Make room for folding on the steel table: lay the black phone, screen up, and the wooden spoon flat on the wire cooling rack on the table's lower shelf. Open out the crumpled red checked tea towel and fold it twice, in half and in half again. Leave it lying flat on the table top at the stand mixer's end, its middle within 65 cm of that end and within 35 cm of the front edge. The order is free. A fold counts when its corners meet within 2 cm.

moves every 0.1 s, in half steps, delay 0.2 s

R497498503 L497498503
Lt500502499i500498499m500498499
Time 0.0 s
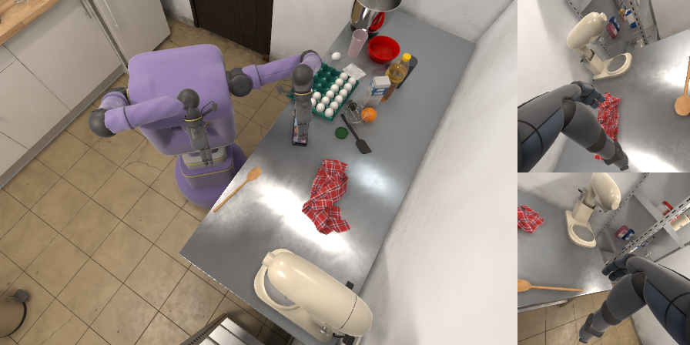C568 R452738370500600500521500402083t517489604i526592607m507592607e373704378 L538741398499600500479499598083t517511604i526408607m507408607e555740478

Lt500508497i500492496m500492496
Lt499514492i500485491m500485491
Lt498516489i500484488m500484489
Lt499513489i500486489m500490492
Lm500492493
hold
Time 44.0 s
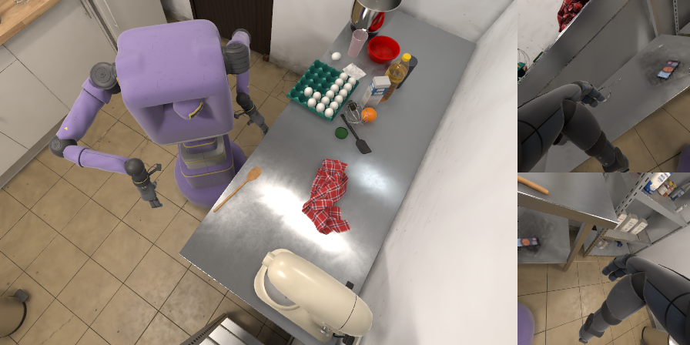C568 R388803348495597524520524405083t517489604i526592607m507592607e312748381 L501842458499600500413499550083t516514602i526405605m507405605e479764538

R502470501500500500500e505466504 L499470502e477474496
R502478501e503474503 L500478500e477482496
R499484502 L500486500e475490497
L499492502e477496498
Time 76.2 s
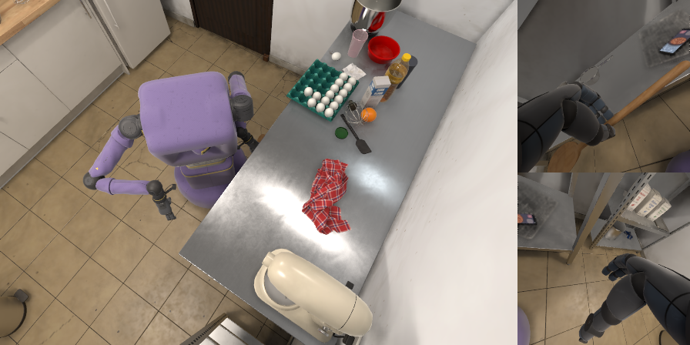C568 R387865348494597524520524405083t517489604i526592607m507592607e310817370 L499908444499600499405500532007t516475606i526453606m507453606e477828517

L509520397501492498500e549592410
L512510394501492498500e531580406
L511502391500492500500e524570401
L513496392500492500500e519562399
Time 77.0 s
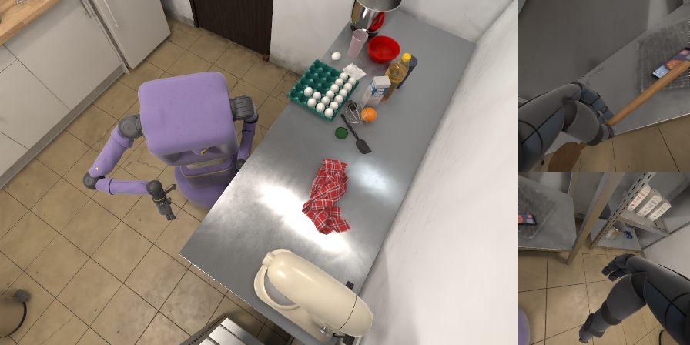C568 R387865348494597524520524405083t517489604i526592607m507592607e310817370 L503914398500600499402500520007t516475606i526453606m507453606e492860476

L511492411498494499500e512514405
L509494432497494501500e509508425
L506496463e509502456
L503496488500500500500
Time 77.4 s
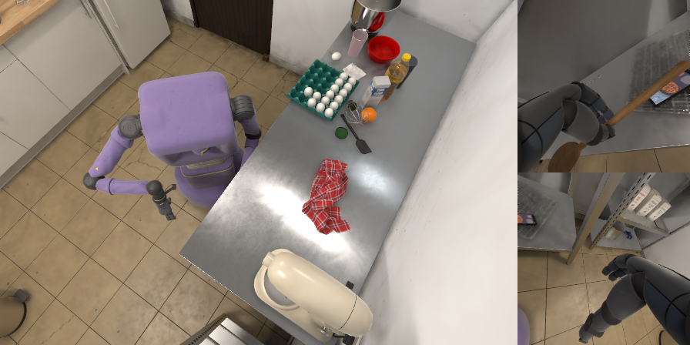C568 R387865348494597524520524405083t517489604i526592607m507592607e310817370 L505913378499600499401500515007t516475606i526453606m507453606e495863456

hold
hold
hold
R502506501e502510496 L499506502e500508496
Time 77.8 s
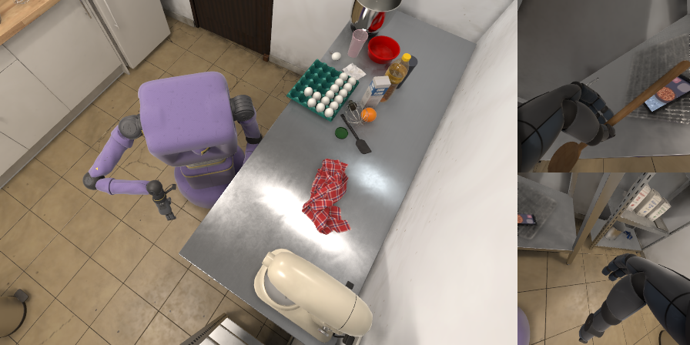C568 R387865348494597524520524405083t517489604i526592607m507592607e310817370 L506913374499600499401499514007t516475606i526453606m507453606e496863454

R502518501e502524495 L499520502e500520496
R502532501502500501500e501540492 L501532503502500501500t500488497i500506498e502532496
R499542502e500548491 L501542503e502540496
R499552502e500554491 L499550502e500544496
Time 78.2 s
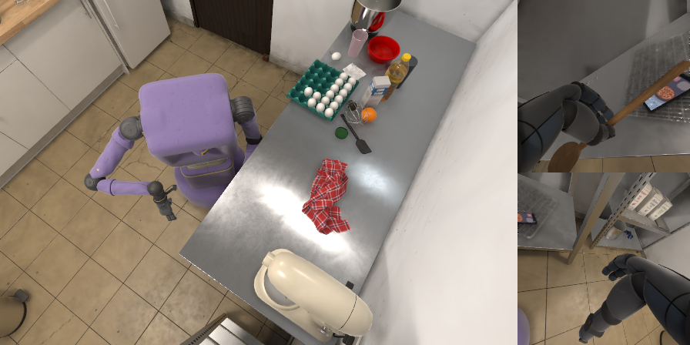C568 R388869348494597524520525405083t517489604i526592607m507592607e310821370 L506917374499600499401499514007t516475606i526453606m507453606e496867454

R499550502500500500500e500552491 L499548502e500544496
R499542502e500550489 L499542502e502542496
R499536502e500548489 L499538502e504542495
R502538501e501548487 L499538502e502542495
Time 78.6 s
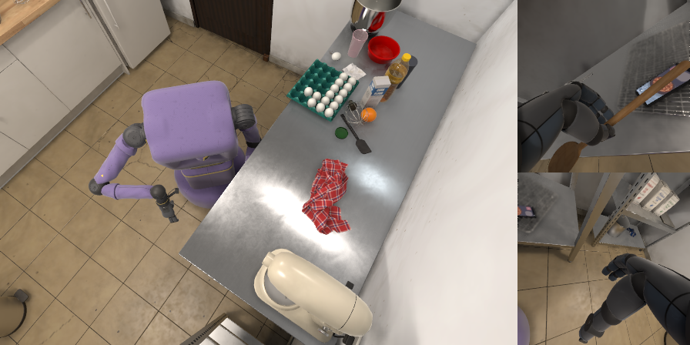C568 R387881348494597525520525405083t517489604i526592607m507592607e309833368 L506928375499600499401499514007t515474606i526452606m507452606e496876454

R502538501e501548487 L499540502e502540496
R499538502e500548489 L501540503e502540496
R499538502e500548489 L499538502e502540495
R499538502e500548489 L500538500e502540495
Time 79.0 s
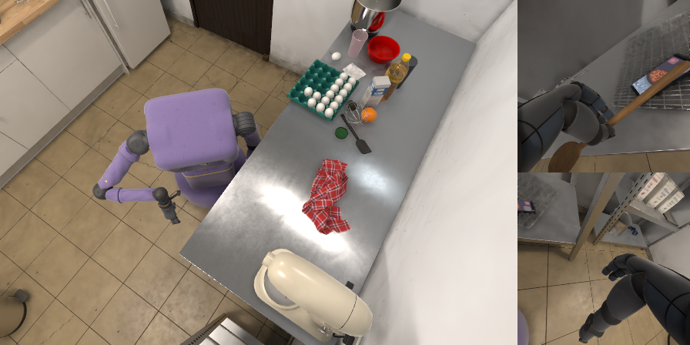C568 R387889348494597525520525405083t517489604i526592607m507592607e309843365 L506937375499600500401499514007t515474606i526452606m507452606e497885454

R499536502e500548489 L500536500e502540495
R501540503502500501500e501548487 L502536501e502540495
R502546501504500500500e503550488 L500536500e502538496
R502548501504500500500e503548488 L500534500e504538495
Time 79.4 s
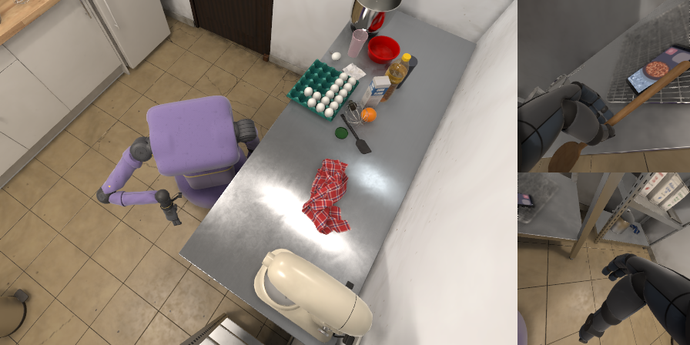C568 R387899348494597525520526406083t517489604i526592607m507592607e309853363 L506946375499600499401499514007t515474606i526452606m507452606e497893453

R500538500504500502500e502546486 L500524500e506538496
R500522500e502532486 L500512500498500499500e503528497
R500506500502500501500e501512494 L500500500
hold
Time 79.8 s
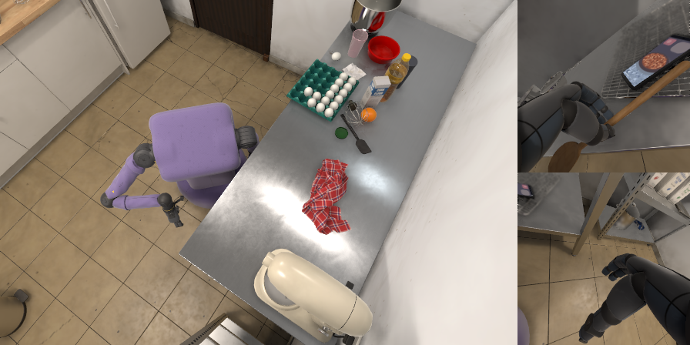C568 R388907348494596528520529406083t517489604i526592607m507592607e310863360 L506952374499600499401499514007t515474606i526452606m507452606e498900453

hold
R501500503
hold
L505498489
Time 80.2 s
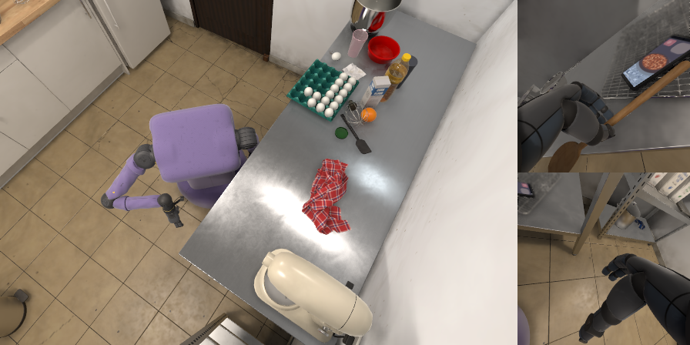C568 R387907348493596528520529406083t517489604i526592607m507592607e310862360 L506951375499600499401500514007t515474606i526452606m507452606e498900454

L517496468500502500500
L528492447500504500500
L537492433500504500500
L540492426499504502500
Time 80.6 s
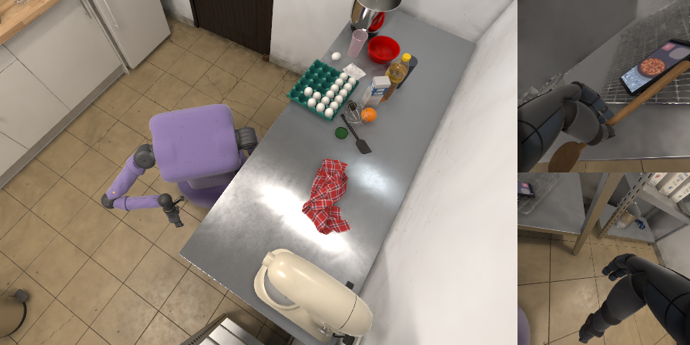C568 R388907348493596528520529406083t517489604i526592607m507592607e310862360 L509951368499600499401500515007t515474606i526452606m507452606e499901448

L541490424499504502500e524504427
L540490426500504500500e525500426
L538494429500504500500e518496429
L537496433500504500500
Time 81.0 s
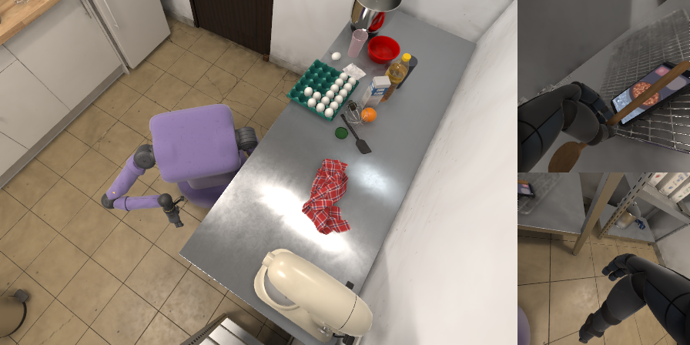C568 R388907348493596529520529407083t517489604i526592607m507592607e310863360 L517950352499600499402499518007t515474606i526452606m507452606e504902433

L535500441500504500500
L533502447498504499500
L529504450
L528504451500502500500
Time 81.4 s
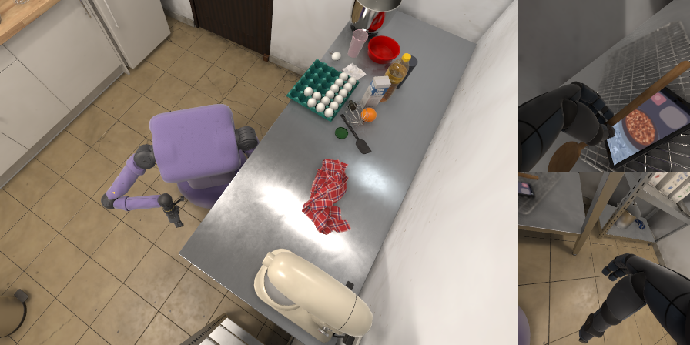C568 R388907348493596528520529406083t517489604i526592607m507592607e310863360 L525950338499600499402499521007t515474606i526452606m507452606e506901421

L529504456500504500500
L530504458
L530506458500502500500
L528506458500504500500
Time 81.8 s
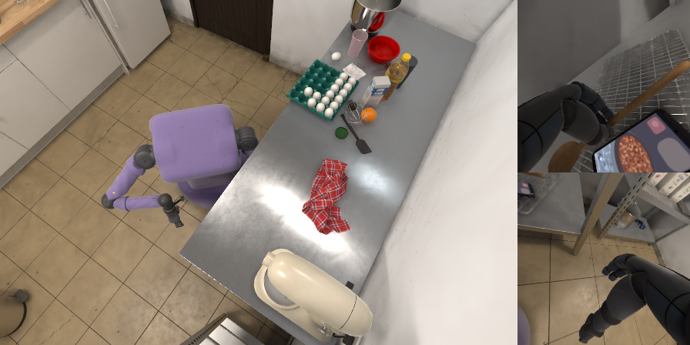C568 R388907348493596528520529406083t517489604i526592607m507592607e310863360 L531952328498600499403499523007t515474606i526452606m507452606e507898411

L525504459
L520502470
L510498487
hold
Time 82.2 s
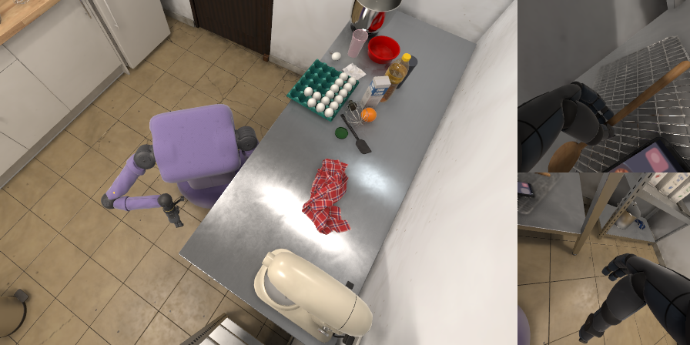C568 R388907348493596529520529406083t517489604i526592607m507592607e310863360 L536954319498600499403499525007t515474606i526452606m507452606e508894401

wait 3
L500496500
hold
L498496499
hold
hold
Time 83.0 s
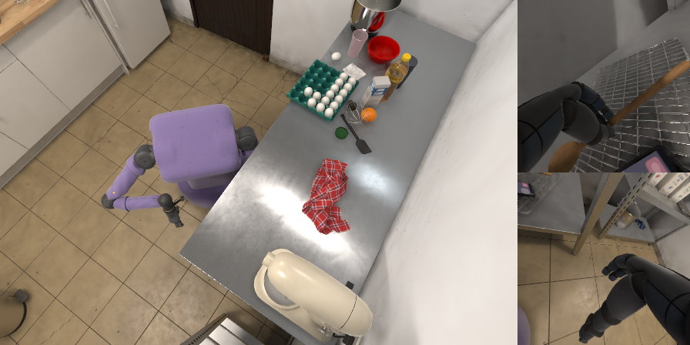C568 R388907348493596529520529406083t517489604i526592607m507592607e310863360 L537954319498600499403499525007t515474606i526452606m507452606e508894400

L499504493
L498514484498498499500
L497518481
L498516484500498500500
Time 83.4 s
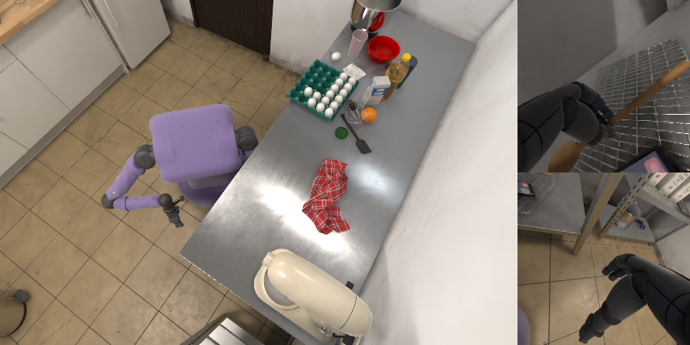C568 R388907348493596529520529406083t517489604i526592607m507592607e310863360 L536955317498600499403499525007t515474606i526452606m507452606e507893398

L500508491
hold
hold
hold
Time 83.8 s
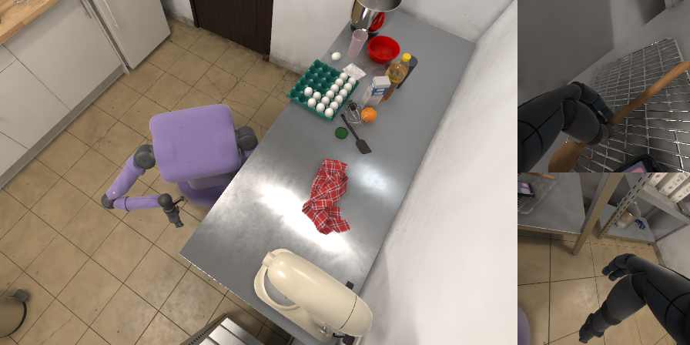C568 R388907348493596529520529406083t517489604i526592607m507592607e310863360 L536959314499600499403499524007t515474606i526452606m507452606e506891394

hold
L499500502
L500504500
L500506500
L499506502
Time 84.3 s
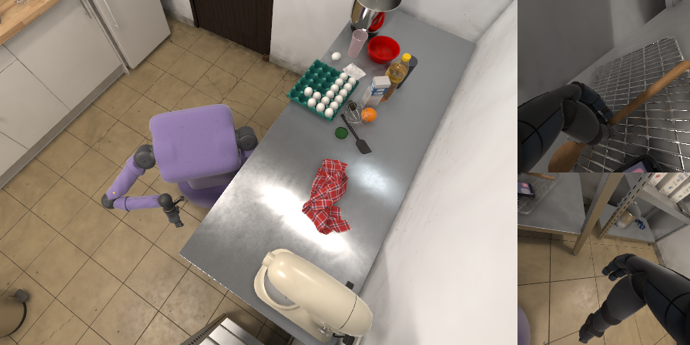C568 R388907348493596529520529406083t517489604i526592607m507592607e310863360 L536959314499600499403499524007t515474606i526452606m507452606e506890393

L499506502
L499506502
L499506502497498501500
L499506502
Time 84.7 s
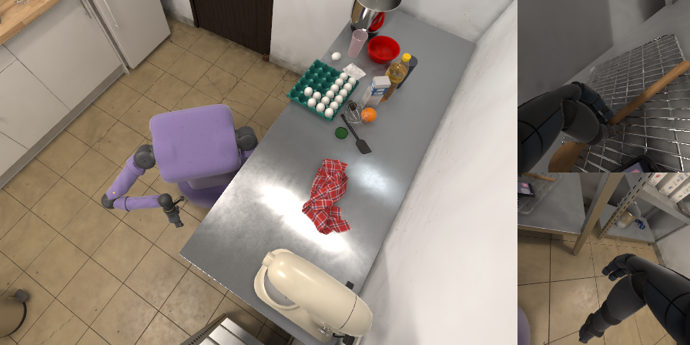C568 R388907348493596529520529406083t517489604i526592607m507592607e310863360 L536961314499600499403499524007t515474606i526452606m507452606e505890392

L501506503500500500500
L499496502500500500500
hold
hold
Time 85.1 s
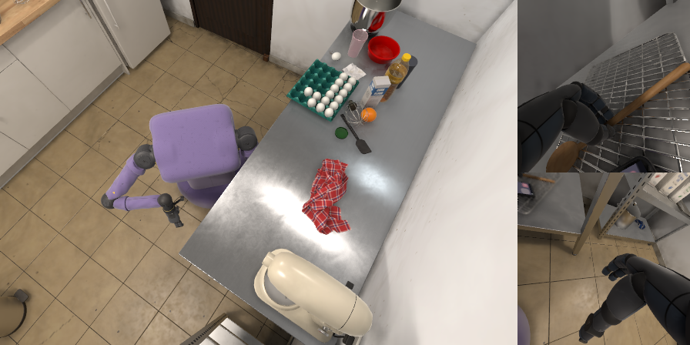C568 R387907348493596528520529406083t517489604i526592607m507592607e310863360 L536962314498600498403499523007t515474606i526452606m507452606e505890391

hold
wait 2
Lt501490498i500505498m500504499
Lt500496499i500502499m500501499
Lt500501500i500499500m500499500
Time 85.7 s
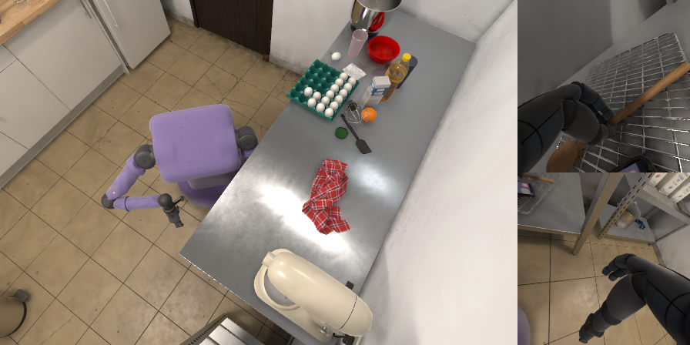C568 R388907348493596529520529406083t517489604i526592607m507592607e310863360 L536962314498600498403499523007t515474606i526452607m507452607e505890391

Lt500503500i500497500m500497500
Lt500505500i500495500m500495500
Lt501511499i500487500m500489499
Lt501511499m500488500
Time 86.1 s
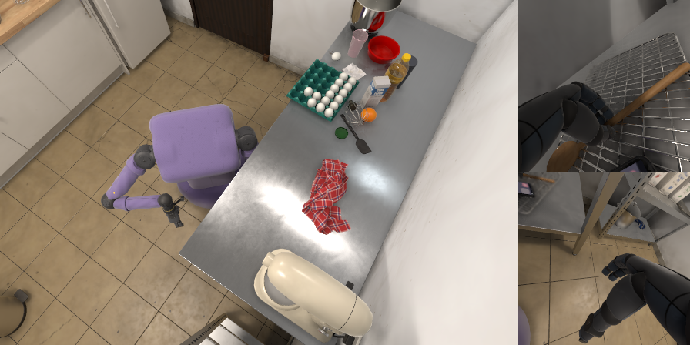C568 R388907348493596529520529406083t517489604i526592607m507592607e310863360 L536962314498600498403499523012t515477606i526449607m507449607e505890391

Lt501506499m500492500
Lt501499500
Lt501496500
hold
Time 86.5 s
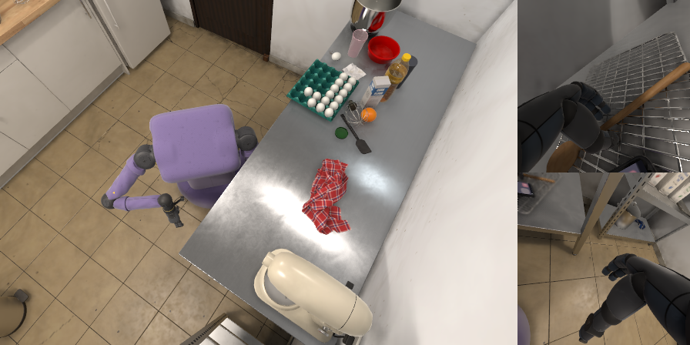C568 R388907348493596529520529406083t517489604i526592607m507592607e310863360 L536962314498600498403499523032t516486605i526438607m507438607e505890391

hold
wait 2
L499474502
L498452504
L498438510
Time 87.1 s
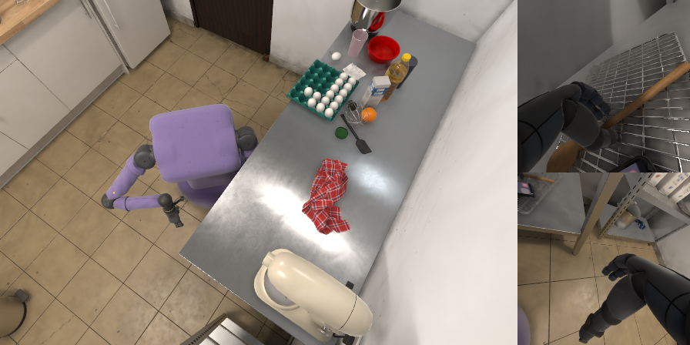C568 R388907348493596529520529407083t517489604i526592607m507592607e310863360 L536962314498600498403499523029t517482606i526438607m507438607e505890392

L495436522e519514535
L485452553e521524562
L475472585502500501500
L469484602
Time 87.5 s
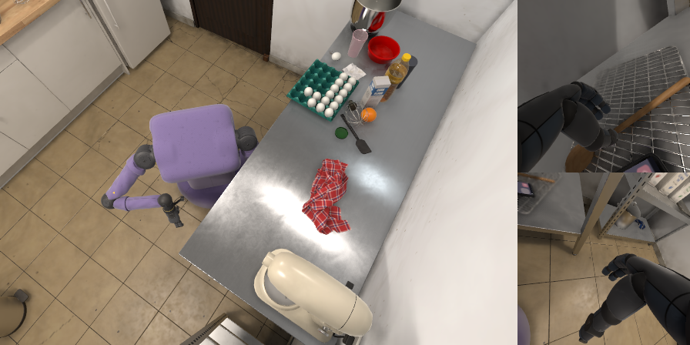C568 R388907348493596529520529407083t517489604i526592607m507592607e310863360 L535949317498600497403499523029t517482606i526438607m507438607e509894403

L470488605502502501500
L470490605
L470490605503500499500e503508596
L470490605e504500594
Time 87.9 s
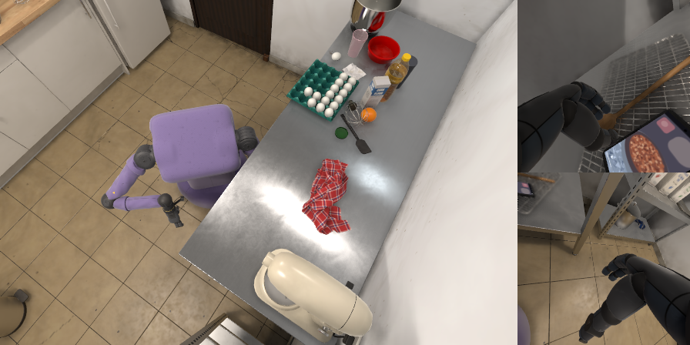C568 R388907348493596529520529407083t517489604i526592607m507592607e310863360 L529946339498600498403499524029t517482606i526438607m507438607e510900425

L470490605
L470490605502502501500
L471490603
L473490604e499474591
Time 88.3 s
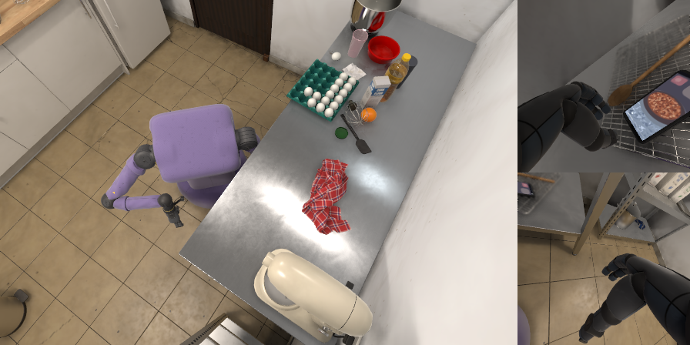C568 R388907348493596529520529406083t517489604i526592607m507592607e310863360 L523944362499600499403499524029t517482606i526438607m507438607e510899447

L472492606e502466593
L472494606502504501500
L476494608502506501500
L480496609500506500500
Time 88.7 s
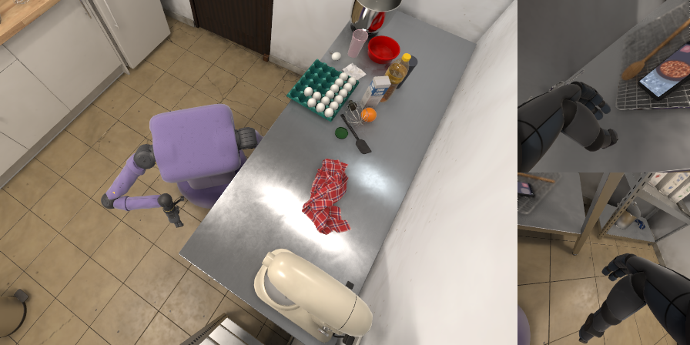C568 R388907348493596529520529407083t517489604i526592607m507592607e310863360 L517942384499600500403499524029t517482606i526438607m507438607e510892468

L480498609500506500500e507428587
L480498607500506500500e510422577
L480498607500508500500e508416569
L480498609500508500500e506412564
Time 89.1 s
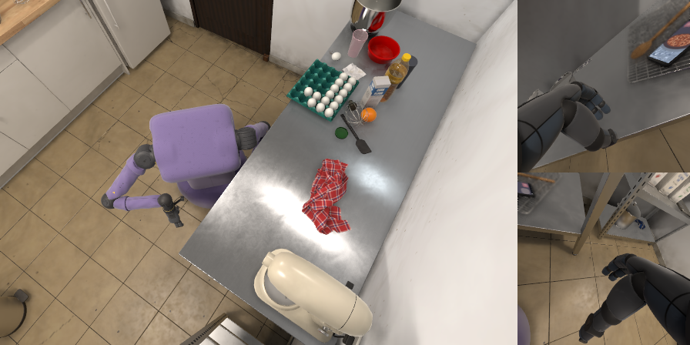C568 R388907348493596529520529407083t517489604i526592607m507592607e310863360 L513942407499600500404499529029t517482606i526438607m507438607e511876488

L475498609502510501500e505414553
L473498609502512501500e508416541
L473498609500512500500e511422529
L473498609500512500500e511426525
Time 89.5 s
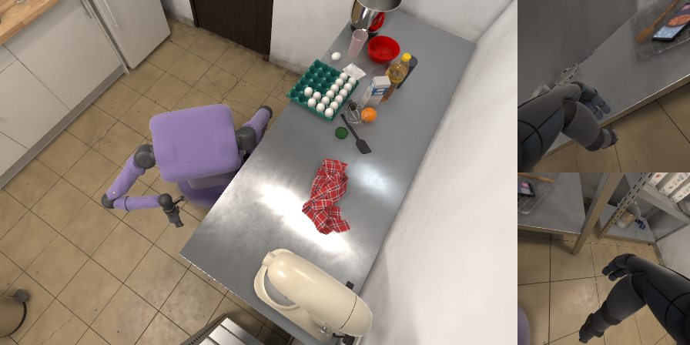C568 R388907348493596529520529407083t517489604i526592607m507592607e310863360 L508942430499600501407499536029t517482606i526438607m507438607e512856500

L472498601499512502500e500436520
L477498586499512502500e496452514
L482500564500510500500e497472507
L491498535
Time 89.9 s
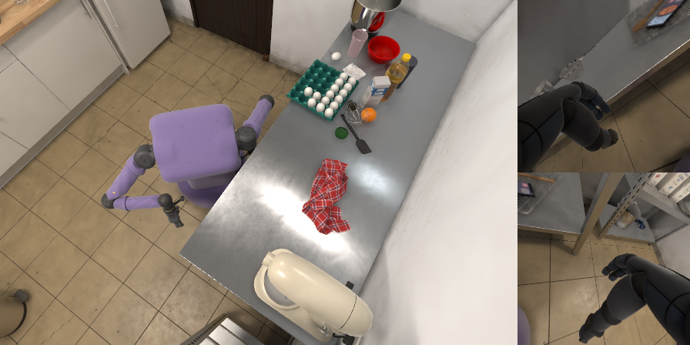C568 R388907348493596528520529406083t517489604i526592607m507592607e310863360 L502942452499600501410499544029t517482606i526438607m507438607e513842504

hold
hold
hold
hold
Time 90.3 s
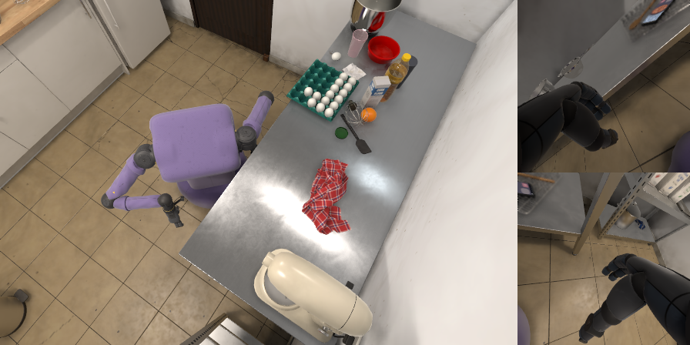C568 R388907348493596529520529407083t517489604i526592607m507592607e310863360 L501942458499600501412499547029t517482606i526438607m507438607e513840505

hold
hold
L502500501
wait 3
R499496502 L500496500
R499490502 L498492499e489496506
R500484500e501486503 L498486499e478486514
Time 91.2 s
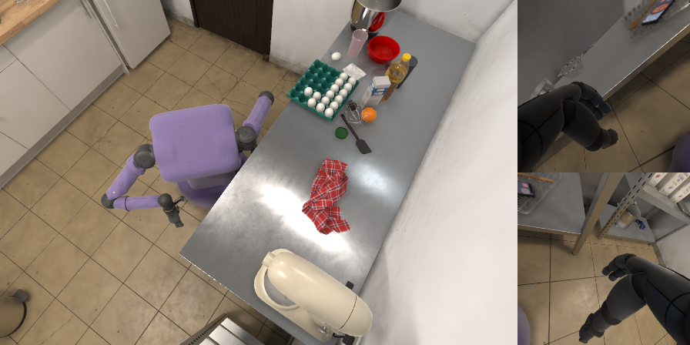C568 R388907348493596529520529407083t517489604i526592607m507592607e310863360 L501942458499600501412499547029t517482606i526438607m507438607e513840505

R500476500e502480505 L499480502e475480517
R501472503e500474509 L499474502e476476520
R499466502498500499500e500464511 L500468500e475472522
R499458502e500458511 L500462500e477468522
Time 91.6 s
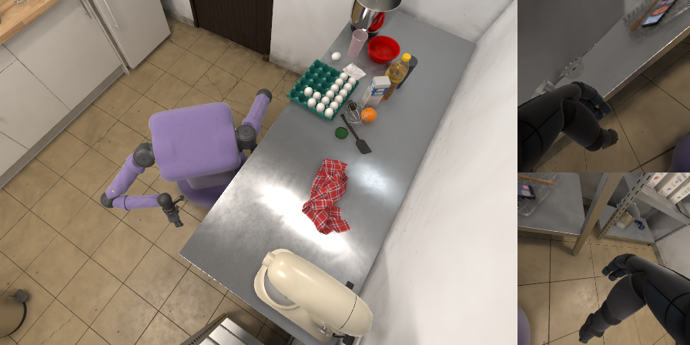C568 R388903348493596529520529407083t517489604i526592607m507592607e310858361 L501939458499600501412499547029t517482606i526438607m507438607e508836508

R500452500e502456510 L500454500e477464522
R502448501e503452508 L499448502498500499500e476458524
R499448502e502452510 L499450502e479460523
R499454502e501454512 L500456500e482468520
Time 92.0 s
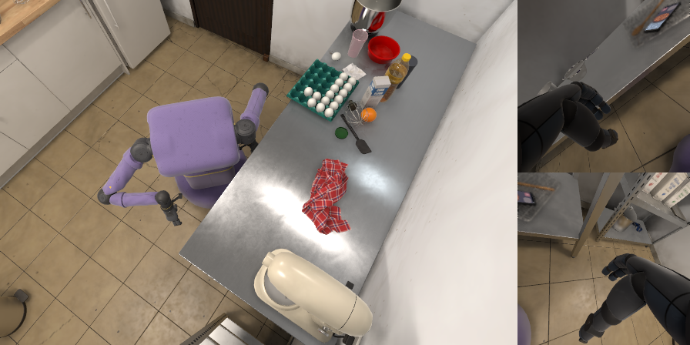C568 R388894348494596528520529406083t517489604i526592607m507592607e310848363 L501930458499600501412499547029t517482606i526438607m507438607e503828513

R499458502e501456512 L500458500e482470520
R500458500e502456510 L500458500e483470519
R502458501e504458511 L500460500e486474518
R502458501e504456511 L499460502e486474518
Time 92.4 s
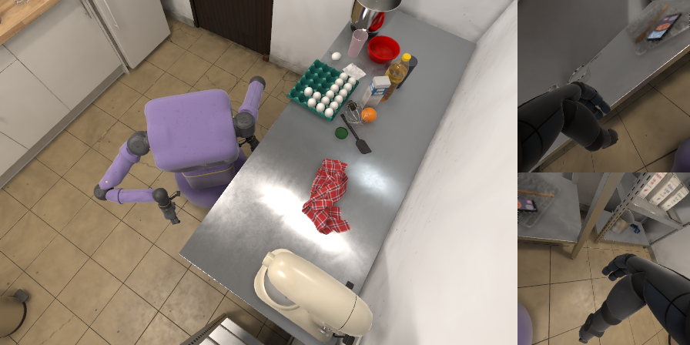C568 R387884348494596528520529406083t517489604i526592607m507592607e310839366 L501920458500600500412500547029t517482606i526438607m507438607e499821518

R499456502e501454512 L499458502e486472518
R499458502e501456512 L501460503e486472516
R499458502e502456510 L500458500e486472516
R499458502e502456510 L500458500e486472516
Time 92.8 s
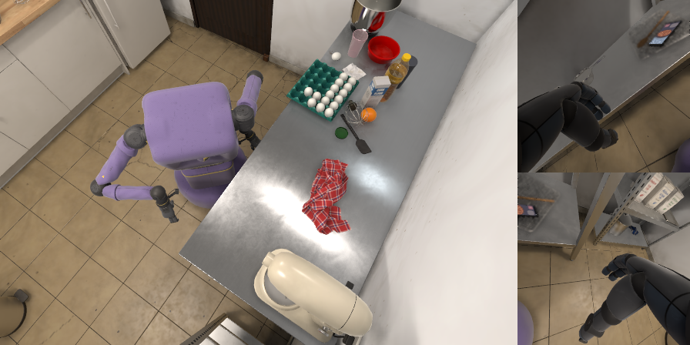C568 R388875348494596528520529406083t517489604i526592607m507592607e310829368 L501912458500600500412500547029t517482606i526438607m507438607e495814522

R499458502e502456510 L500458500e487474514
R501460503e504458511 L500460500e489474515
R502458501e504458511 L500460500e489474515
R500458500e504456511 L499460502e487474514
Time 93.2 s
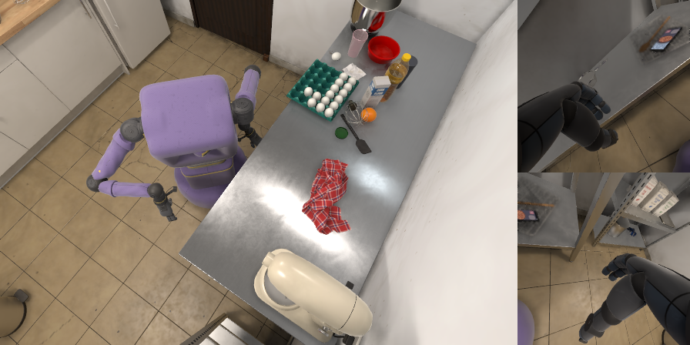C568 R387867348494596528520529406083t517489604i526592607m507592607e311819371 L501903458499600500412500547029t517482606i526438607m507438607e493808525

R499458502e502456510 L499460502e488474512
R499458502e502456510 L500458500e490474513
R500454500e503454508 L500454500e488470512
R499458502e503456508 L499458502e488474512
